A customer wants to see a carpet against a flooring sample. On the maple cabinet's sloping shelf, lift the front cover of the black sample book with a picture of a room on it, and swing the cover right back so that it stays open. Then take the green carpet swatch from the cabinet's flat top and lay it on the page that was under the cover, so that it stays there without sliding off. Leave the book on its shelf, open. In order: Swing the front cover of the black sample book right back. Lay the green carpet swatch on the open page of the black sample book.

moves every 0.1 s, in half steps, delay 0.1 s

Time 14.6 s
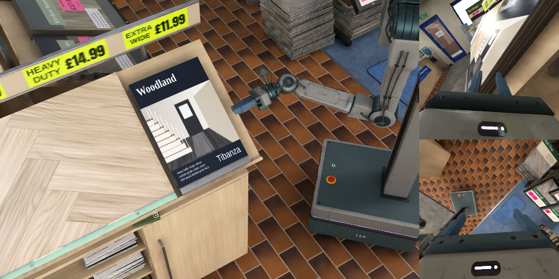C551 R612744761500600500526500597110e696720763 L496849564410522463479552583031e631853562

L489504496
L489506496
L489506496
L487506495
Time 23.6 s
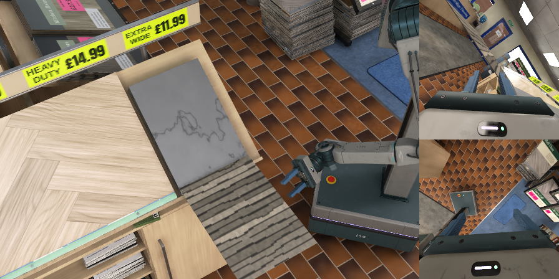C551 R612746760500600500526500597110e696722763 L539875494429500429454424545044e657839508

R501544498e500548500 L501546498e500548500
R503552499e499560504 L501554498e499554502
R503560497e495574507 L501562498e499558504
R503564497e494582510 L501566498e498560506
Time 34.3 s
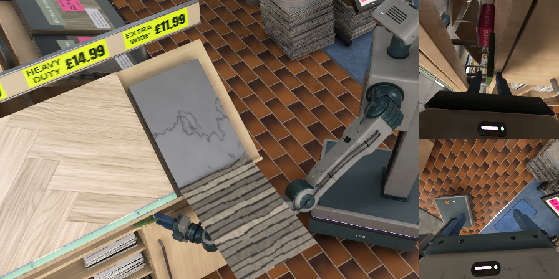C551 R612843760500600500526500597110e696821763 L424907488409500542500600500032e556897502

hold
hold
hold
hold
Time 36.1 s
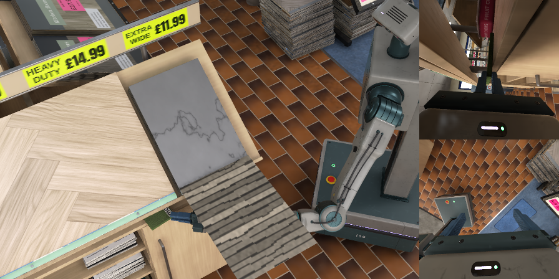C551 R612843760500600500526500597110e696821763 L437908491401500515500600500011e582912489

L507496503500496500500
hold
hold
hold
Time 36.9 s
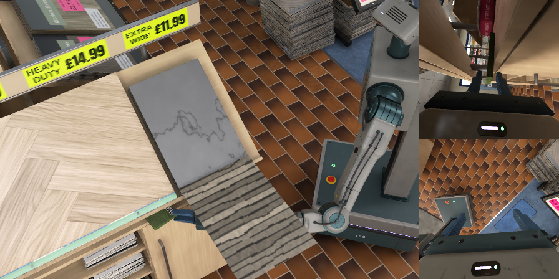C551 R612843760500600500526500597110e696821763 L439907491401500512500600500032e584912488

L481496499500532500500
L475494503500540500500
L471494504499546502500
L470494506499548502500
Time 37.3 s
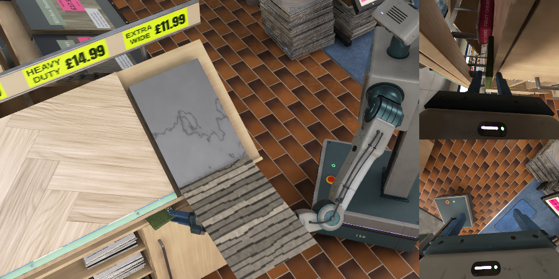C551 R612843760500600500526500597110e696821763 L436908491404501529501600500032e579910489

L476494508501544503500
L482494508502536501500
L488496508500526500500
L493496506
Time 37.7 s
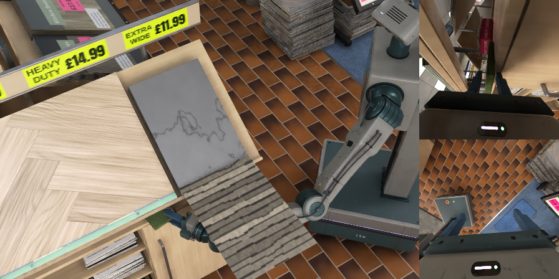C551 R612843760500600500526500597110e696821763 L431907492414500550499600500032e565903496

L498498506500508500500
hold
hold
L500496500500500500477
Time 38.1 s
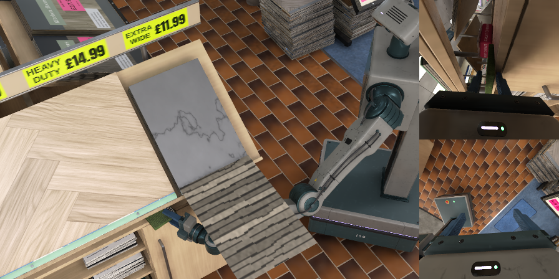C551 R612843760500600500526500597110e696821763 L431907493416500555499600500032e559898499

hold
hold
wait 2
L502496501
hold
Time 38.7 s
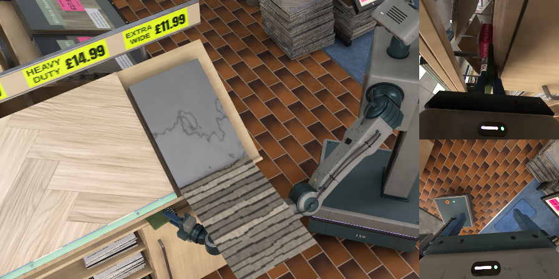C551 R612843760500600500526500597110e696821763 L430908492416500555499600500014e559898499

hold
L504492500500500500497
L510488497
L527486491500506500500
L544486485500510500500
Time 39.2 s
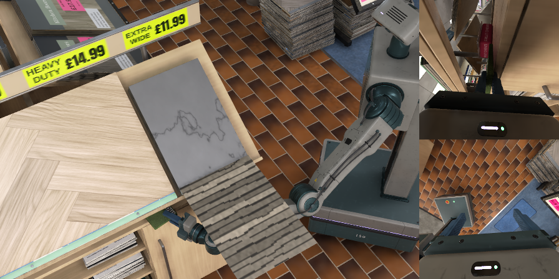C551 R612843760500600500526500597110e696821763 L431907492416500555500600500011e559899499

L563490482502516501500
L573490483502522501500
L588492483501528503500
L600492485499532502500
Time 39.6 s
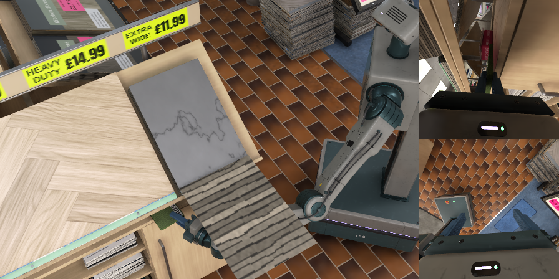C551 R612843760500600500526500597110e696821763 L439906490420500560500600500011e565900493

L618490488499538502500
L635490490500542500500
L648490495500548500500
L658496501500550500500
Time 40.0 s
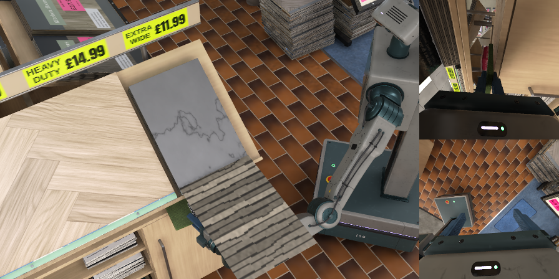C551 R612843760500600500526500597110e696821763 L456905488433499574499600500011e575899484

L665502510501552498500
L669510518501554496500
L668518531502556494500
L666528543502556494500
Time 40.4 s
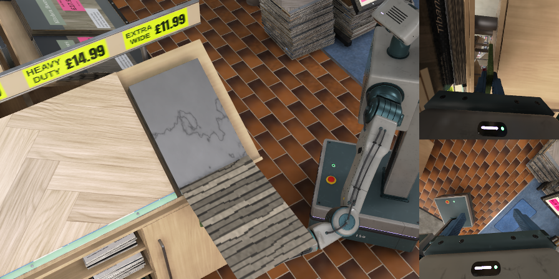C551 R612843760500600500526500597110e696821763 L478905488452500588500600500011e589895473

L657538561503554493500
L649544575503550493500
L634544591502546490500
L622542605502542490500
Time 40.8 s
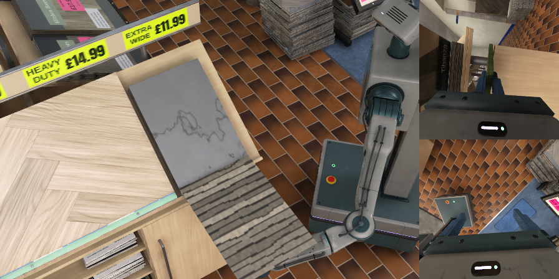C551 R612843760500600500526500597110e696821763 L506911497483500599505600501011e600891466

L603534621501534492500
L590528633501528492500
L574518642500518494500
L558510649500512496500
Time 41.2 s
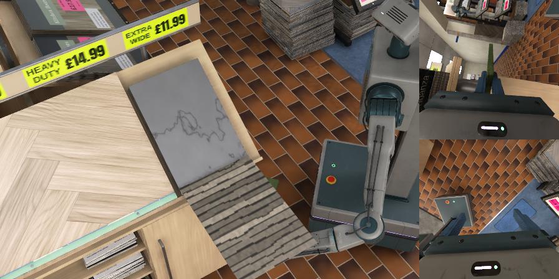C551 R612843760500600500526500597110e696820763 L522917512502500600509600500011e608889463

L544500652500504496500
L532492656499498497500
L521480656498490499500
L512470657499484502500
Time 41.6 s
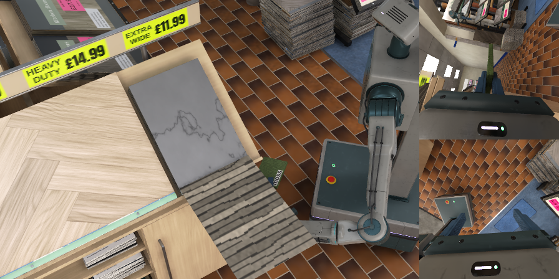C551 R612843760500600500526500597110e696820763 L532919539508500600513599499011e612893464

L502460655501478503500
L495450652501474503500
L489438646502468505500
L484426640503464508500
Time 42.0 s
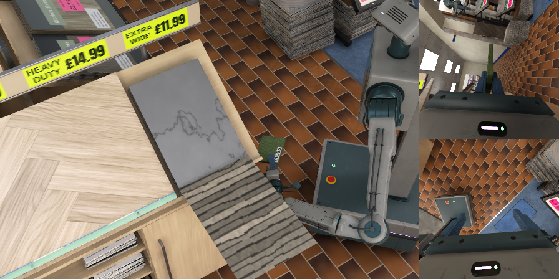C551 R612843760500600500526500597110e696821763 L533914564498500600513599500011e614903469

L480412629509458510500
L477400615514456514500
L475394593518454515500
L474394572519456518500
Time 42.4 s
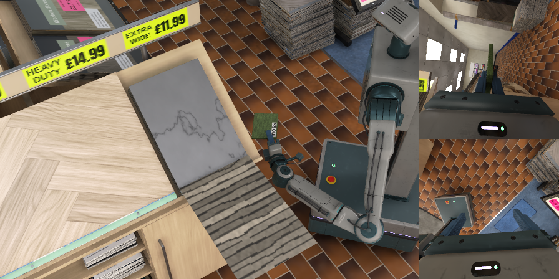C551 R612843760500600500526500597110e696820763 L530902586478497598508600505011e615918480

L476396551519458518500
L477400536520458521500
L481404522520460521500
L482406512520460521500
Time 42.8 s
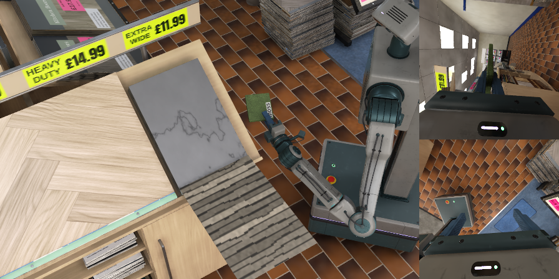C551 R612844760500600500526500597110e696820763 L526886596457485589496599515011e614932496

L483410504519462518500
L484412498519462518500
L483416489517460517500
L481418482517460517500
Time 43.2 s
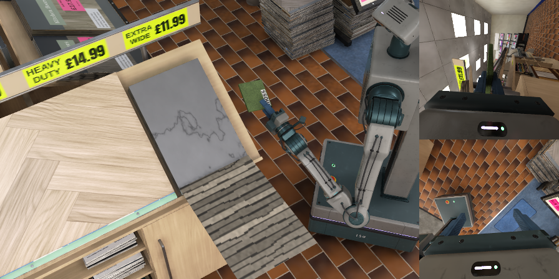C551 R612844760500600500526500597110e696821763 L523872598442471576482596522011e612942511

L477424472516456515500
L475426465516454513500
L471430454516452508500
L469432447517448507500
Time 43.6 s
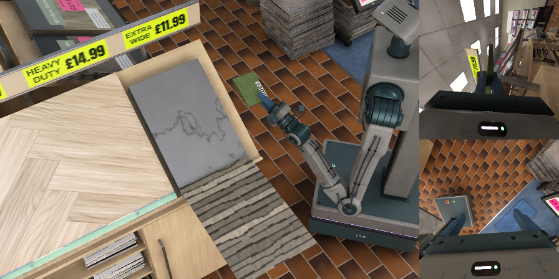C551 R612844760500600500526500597110e696821763 L519860595429460558468592525011e610947528

L465438435519444501500
L461444425520440497500
L460454414523438490500
L463464406525436486500
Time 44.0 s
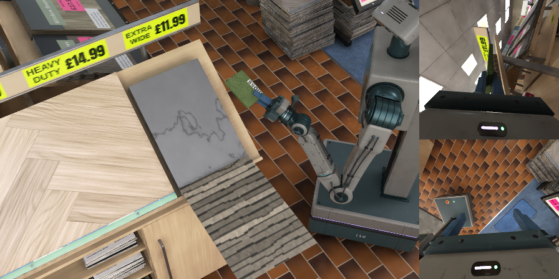C551 R612844760500600500526500597110e696821763 L514850586416454531460589522011e604950545

L467480402527438480500
L470492400529438475500
L473506404532442472500
L475518409533444470500
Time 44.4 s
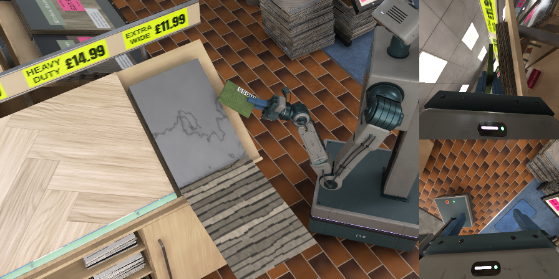C551 R612844761500600500526500597110e696821763 L508846571408461495461590521011e596948561

L478528414534446468500
L482536420535448466500
L488538427536448467500
L494540433536450469500
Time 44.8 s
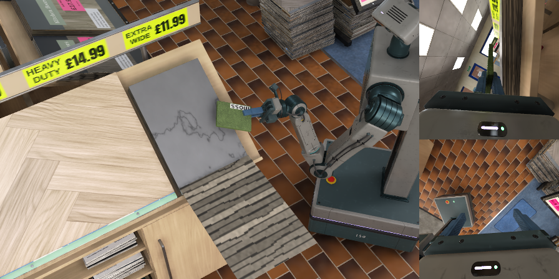C551 R612844761500600500526500597110e696821763 L504849559409478465468591526011e587943571

L501538442534452473500
L506534451533456476500
L509530461529460479500
L512524470526464482500
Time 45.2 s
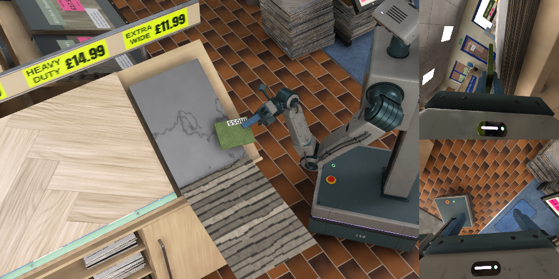C551 R612844761500600500526500597110e696821763 L503856548422504437474589538011e578937577

L510514480517476489500
hold
hold
L501500496503498499500
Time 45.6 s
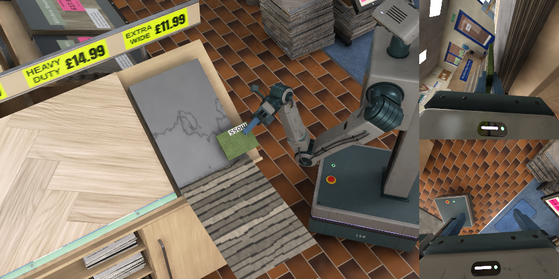C551 R612844761500600500526500597110e696821763 L504859544433517427474586543011e573933579

hold
hold
hold
L498506499499502502500
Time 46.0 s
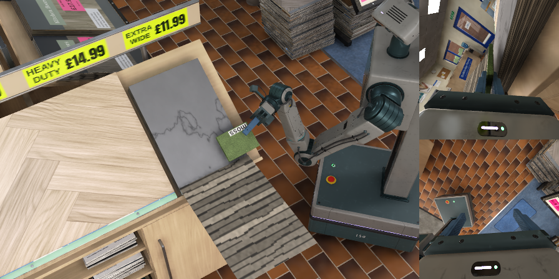C551 R612844760500600500526500597110e696821763 L505859544434518427475586544011e573933579

L496514499
L494520500497504501500
L494520500497504501500
L494518500499504502500
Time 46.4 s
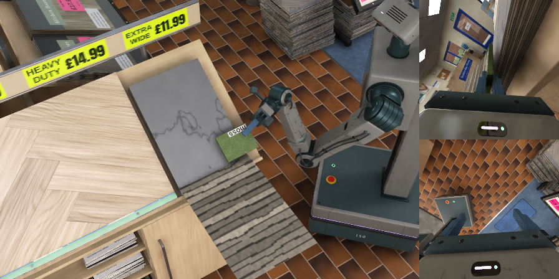C551 R612844760500600500526500597110e696821763 L504861544433517428475586544011e574934578

L496514500499504502523
hold
L500504500
hold
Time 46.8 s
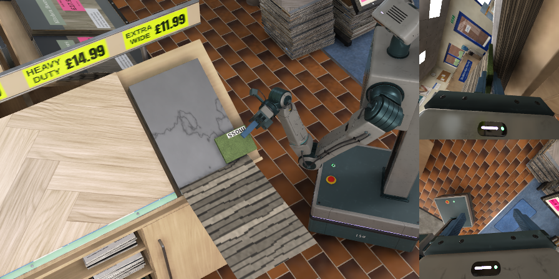C551 R612843760500600500526500597110e696821763 L503863545432516429474586544011e577937577

hold
hold
hold
hold
hold
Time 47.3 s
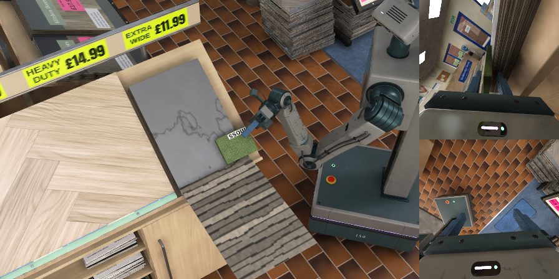C551 R612844760500600500526500597110e696821763 L503864545432516429475586544034e578937577

hold
L500500496
hold
hold
L501498496
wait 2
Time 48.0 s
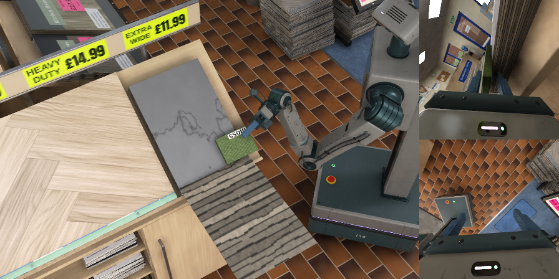C551 R612844760500600500526500597110e696821763 L503864545431516429475586544034e577937576

L519500501499504504500
L536502506498510506500
L558504510495518509500
L571502510494520510500
L568496503494518510500
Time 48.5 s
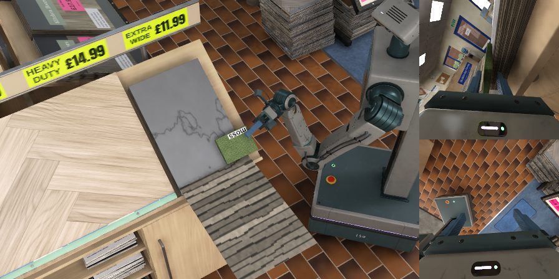C551 R612844760500600500526500597110e696821763 L507864545428514432475586544034e582939578

L555488491497512507500
L533480481499508504500
L515476472
L494482470
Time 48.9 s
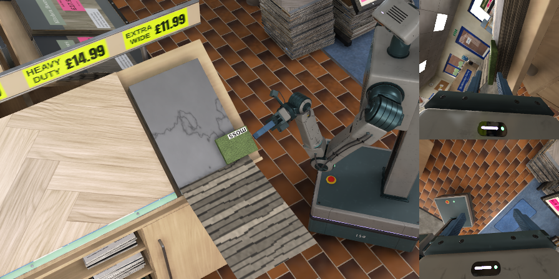C551 R612844761500600500526500597110e696820763 L516863545422509438475586544034e590943578

L477488470
L462496470
L453498467
L445498464
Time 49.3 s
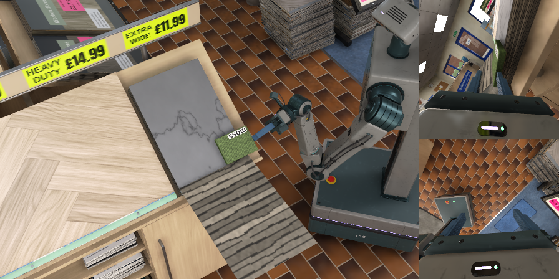C551 R612844760500600500526500597110e696821763 L514861541421508439475586544034e583942565

L444498463
L448498467
L461498474
L477498482
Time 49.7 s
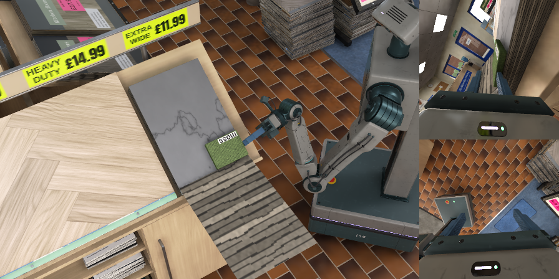C551 R612844760500600500526500597110e696821763 L505861536422508439475586544034e577939548

hold
hold
L499498497
hold
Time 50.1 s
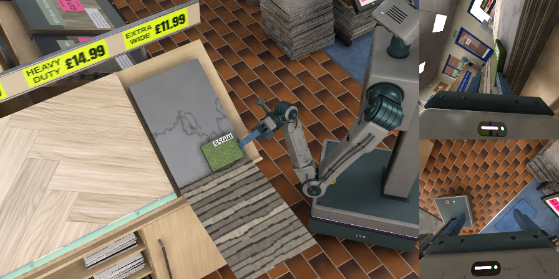C551 R612844760500600500526500597110e696821763 L502861534422508439475586544034e576937543

hold
L508496501
L521492506
L542474514
L559452521500500500536
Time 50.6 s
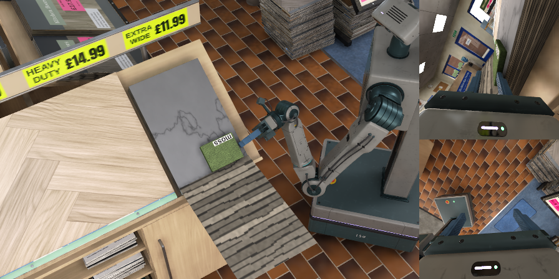C551 R612844760500600500526500597110e696821763 L503861535421509439475586544034e576937544

L566424523
L564404523500500500540
L552386520500500500540
L539380515500498500540
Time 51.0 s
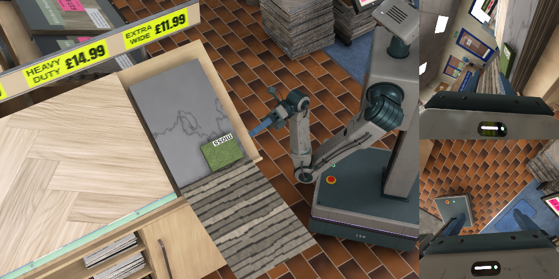C551 R612844761500600500526500597110e696821763 L513849539421508439475586544053e570934559

L524392509499498502540
L515416506499500502527
L508448501
L505472498502500501500
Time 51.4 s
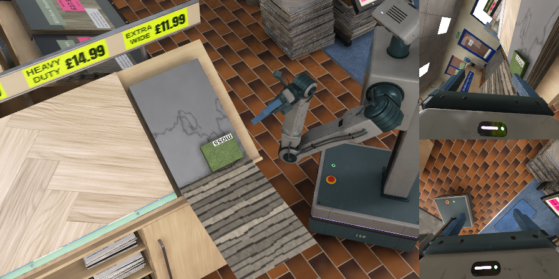C551 R612844761500600500526500597110e696821763 L517833541421508439475586543109e555919573

hold
hold
L501498498
hold
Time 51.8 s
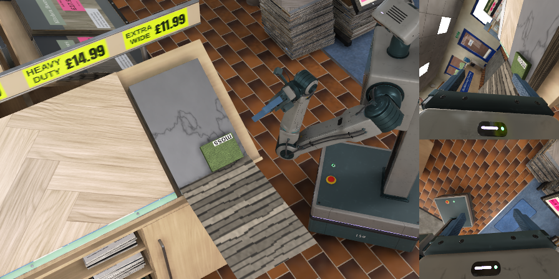C551 R612844760500600500526500597110e696821763 L517830541422508439475586544109e552915575

hold
hold
hold
hold
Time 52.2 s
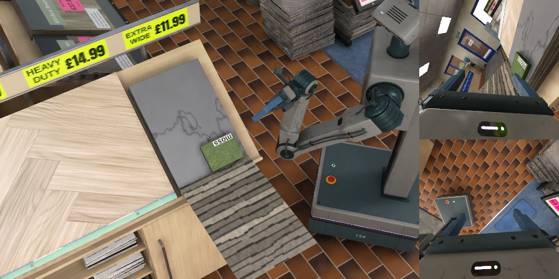C551 R612844760500600500526500597110e696821763 L517831541422508439475586544109e552915575

hold
hold
hold
hold
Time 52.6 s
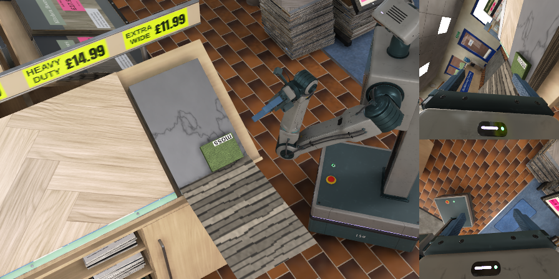C551 R612844760500600500526500597110e696821763 L517831541422508439475586544109e552915575

done
